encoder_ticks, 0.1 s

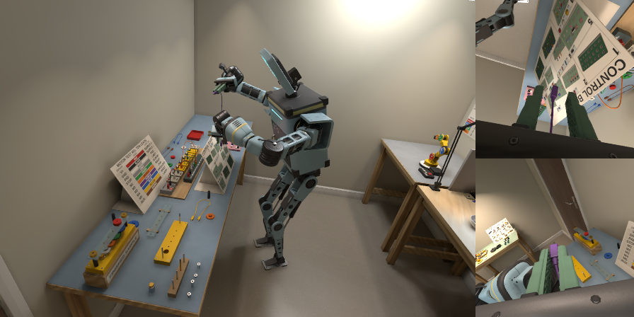R joints 122 24 -70 103 64 -50 -121, 516 75 623, 62 75 -24, 71 -67 -23, 11. L joints 103 35 -75 95 111 -80 -45, 477 74 338, -13 -51 -85, 97 -26 0, 32. Torso joints 476. Base. Camera 758 1384 995, -24 -83 -49, -97 24 8
3440,2317,1253,3216,2772,1482,666,11,3223,2451,1194,3128,3308,1134,1532,32,476,0,0,2048

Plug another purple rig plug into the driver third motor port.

3441,2317,1253,3216,2772,1481,666,0,3223,2451,1194,3128,3308,1134,1532,32,476,0,0,2048
